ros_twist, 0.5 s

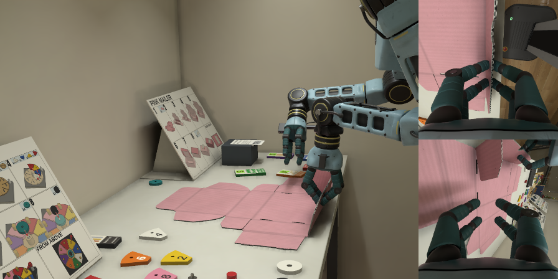R 388 -182 902, -12 76 -64, -10 63 77, 24, tips 19 -21 131, 19 20 131, -19 20 131, -19 -20 131. L 246 45 857, 11 -2 -99, -99 -8 -10, 0, tips 18 9 127, 19 -4 126, -19 -4 126, -19 8 128. Base. Camera -57 1260 1263, 44 -88 -20, -90 -44 -4

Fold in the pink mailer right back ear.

right_twist: {linear: {x: 0.117, y: 0.021, z: -0.082}, angular: {x: 0.06, y: 0.01, z: 0.10}}
right_gripper: {position: 0.069}
right_thumb: {thumb_x: 0.000, thumb_y: -0.035, thumb_z: 0.000}
right_index: {index_x: 0.000, index_y: 0.034, index_z: 0.001}
right_middle: {middle_x: 0.000, middle_y: 0.034, middle_z: 0.000}
right_ring: {ring_x: 0.000, ring_y: -0.034, ring_z: 0.000}
left_twist: {linear: {x: 0.000, y: 0.010, z: 0.024}, angular: {x: -0.12, y: -0.01, z: 0.00}}
left_gripper: {position: 0.000}
left_thumb: {thumb_x: 0.000, thumb_y: 0.000, thumb_z: 0.000}
left_index: {index_x: 0.000, index_y: 0.000, index_z: 0.000}
left_middle: {middle_x: 0.000, middle_y: 0.000, middle_z: 0.000}
left_ring: {ring_x: 0.000, ring_y: 0.000, ring_z: 0.000}
cmd_vel: {linear: {x: 0.000, y: 0.000}, angular: {z: 0.000}}
